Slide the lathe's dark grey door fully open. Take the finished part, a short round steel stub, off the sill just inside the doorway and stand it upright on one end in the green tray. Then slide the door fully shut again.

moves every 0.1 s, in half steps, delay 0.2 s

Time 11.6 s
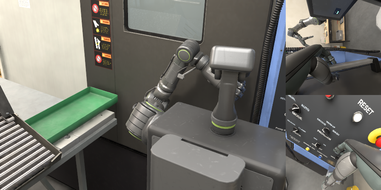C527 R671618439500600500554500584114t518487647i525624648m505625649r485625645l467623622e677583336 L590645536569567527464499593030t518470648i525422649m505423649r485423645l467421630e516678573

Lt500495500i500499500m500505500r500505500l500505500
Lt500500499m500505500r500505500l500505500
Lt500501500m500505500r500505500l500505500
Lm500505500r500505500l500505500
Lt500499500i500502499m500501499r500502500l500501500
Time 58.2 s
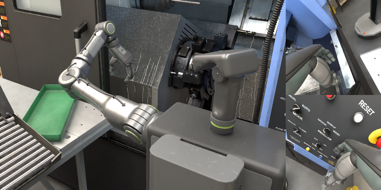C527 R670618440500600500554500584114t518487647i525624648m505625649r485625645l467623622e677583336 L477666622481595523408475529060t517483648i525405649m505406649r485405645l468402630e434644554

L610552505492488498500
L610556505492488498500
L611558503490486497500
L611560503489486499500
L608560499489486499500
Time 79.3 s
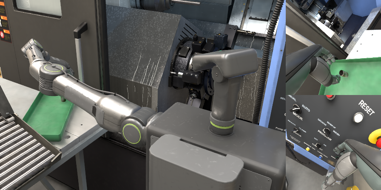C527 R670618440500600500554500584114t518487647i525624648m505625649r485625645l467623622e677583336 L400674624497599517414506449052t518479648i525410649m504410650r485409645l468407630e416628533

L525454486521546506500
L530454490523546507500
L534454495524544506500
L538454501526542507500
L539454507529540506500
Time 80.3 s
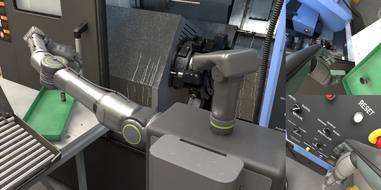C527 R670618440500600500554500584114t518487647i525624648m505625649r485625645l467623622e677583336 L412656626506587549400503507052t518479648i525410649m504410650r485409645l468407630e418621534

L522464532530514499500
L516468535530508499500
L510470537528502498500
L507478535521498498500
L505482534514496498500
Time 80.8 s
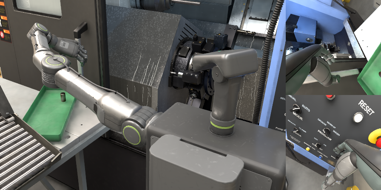C527 R670618440500600500554500584114t518487647i525624648m505625649r485625645l467623622e677583336 L417649634511575565402500518052t518479648i525410649m504410650r485409645l468407630e419621535

L506488532508494497500
L505492534507492499500
L506492532505490498500
L506492532506490501500
L509490531504490500500
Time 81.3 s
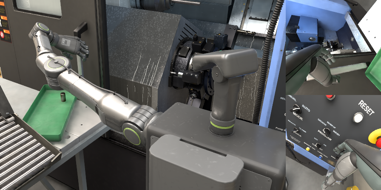C527 R670618440500600500554500584114t518487647i525624648m505625649r485625645l467623622e677583336 L418647642510570571401500514052t518479648i525410649m504410650r485409645l468407630e421626540

L508490529504492500500
L508492520
hold
hold
hold
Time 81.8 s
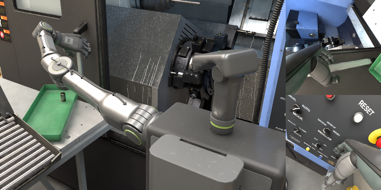C527 R670618440500600500554500584114t518487647i525624648m505625649r485625645l467623622e677583336 L419646648506568573400500509052t518479648i525410649m504410650r485409645l468407630e425628544

hold
hold
Lt500496500i500504500m501504500r500504500l500501500
Lt500495500i500505500m501506500r500505500l500503500
Lt500495500i500505500m500506500r500505500
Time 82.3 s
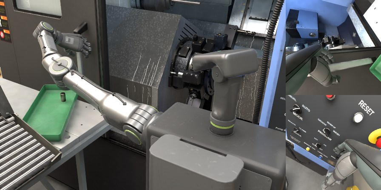C527 R670618440500600500554500584114t518487647i525624648m505625649r485625645l467623622e677583336 L419645648506568574400500509050t518478648i525411649m505411650r485410645l468407630e425627544

L500496496t500495500i500505500m500506500r500505500l499503500
Lt500496500i500505500m500506500r500505500l499503500
Lt500496500i500505500m500506500r500505500l500503500
Lt500495500i500505500m500506500r500505500l500504500
Lt500495500i500505500m500506500r500505500l500504500
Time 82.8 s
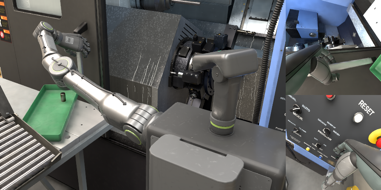C527 R670618440500600500554500584114t518487647i525624648m505625649r485625645l467623622e677583336 L419645648506567574400500509033t518471648i525420649m505421650r485419645l467412630e425627544

Lt500495500i500501500m500506500r500505500l500504500
Lt500495500i500499500m500506500r500505500l500505500
Lt500495500m500506500r500505500l500505500
Lt500498500m500506500r500505500l500505500
Lt500501499m500506499r500505500l500506500
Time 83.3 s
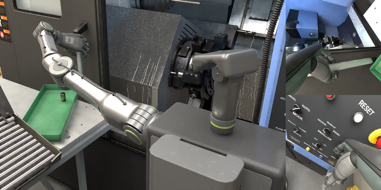C527 R670618440500600500554500584114t518487647i525624648m505625649r485625645l467623622e677583336 L419645648506567574400500509021t518464648i525420650m505431650r485427645l467419630e425627544

Lm500506499r500505500l500506500
Lt500491498i500506499m500501499l500507500
Lt501485497i500509498m500501499l500506500
hold
Lt502486496m500501499
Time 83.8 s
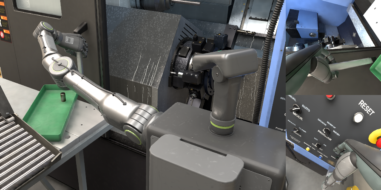C527 R670618440500600500554500584114t518487647i525624648m505625649r485625645l467623622e677583336 L419645648506567574400500509016t518462648i525421650m505437648r485433645l467429630e425627544

Lt502485495i500510497m500501499
Lt502482495i499512497m500502499
Lt502480494i499513496
Lt503477493i499515496m500503499
Lt503475491i500516495m500503498
L508496493502502501500l500501499
L513496488502506501500
L517496484500510500500
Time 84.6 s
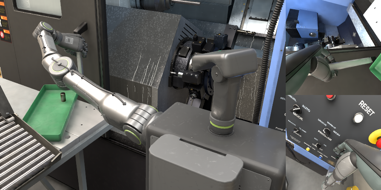C527 R670617440500600500554500584114t518487647i525624648m505625649r485625645l467623622e677583336 L419645648506567574400500508012t517459647i525422649m505439647r485433645l467431630e425627544

L523496481500512500500t504476491
L530496477498514499500
L534496473500516500500
L538496470500520500500
L541496469500522500500
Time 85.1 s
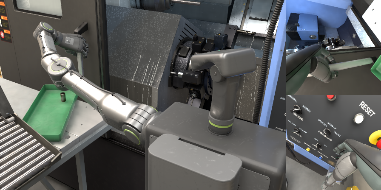C527 R670617440500600500554500584114t518487647i525624648m505625649r485625645l467623622e678584336 L421646647511567574401500514014t516464648i525424649m505440646r485433645l467432629e424627543

L542498470498522499500
L545498469498522499500t505470490i499511497
L548498468498522499500
L548498468500524500500
L550498467500524500500
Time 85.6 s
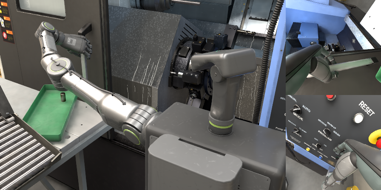C527 R670617440500600500554500584114t518487647i525624648m505625649r485625645l467623622e679584336 L427646643520567572404499527015t516465648i524425649m505439647r485433645l467432629e423627542

L552496464500526500500
L555496463500526500500
L555496463499528497500
L556496461499530497500t502470490i500509497
L558498462499530497500
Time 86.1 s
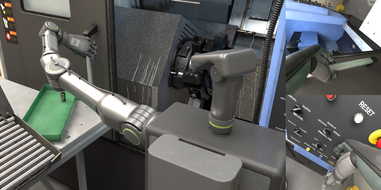C527 R670617440500600500554500584114t518487647i525624648m505625649r485625645l467623622e678584336 L435646638530567568409499541015t518465648i524426649m504439647r485433645l467432629e422627540

L559498460498530499500
L561498459498528499500t500470490m501503499
L560498457500528500500
L560498457501528498500
L560498457501530498500t498470489m500503498
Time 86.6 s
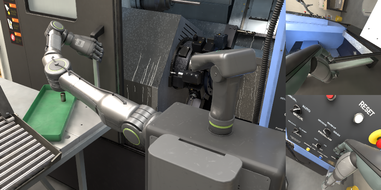C527 R670617440500600500554500584114t518487647i525624648m505625649r485625645l467623622e678584336 L445646632541567562417499556015t519465649i524426648m505439647r485433645l467432629e421627540

L559496456499530497500t501470490
L559496454499530497500i500507498
L560494452500530500500
L559494454500530500500
L559492454500530500500t506470490i500507498
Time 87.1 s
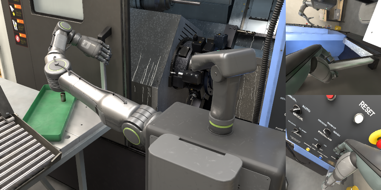C527 R670617441500600500554500584114t518487647i525624648m505625649r485625645l467623622e678584336 L456646626552567553429500570012t515464648i524429648m505441646r485433645l467432629e421627539

L557494455500528500500
L555494454500526500500t505471490
L553494453500524500500
L552494455500524500500
L550494456500522500500
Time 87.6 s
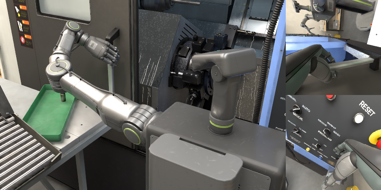C527 R670617440500600500554500584114t518487647i525624648m505625649r485625645l467623622e678584336 L466646619560567543442499582010t516463648i524430648m505441646r485433645l467432629e422629541

L550494456500520500500
L547494457500518500500
L547494457500518500500
L544494457500518500500m500499500
L544492457500516500500
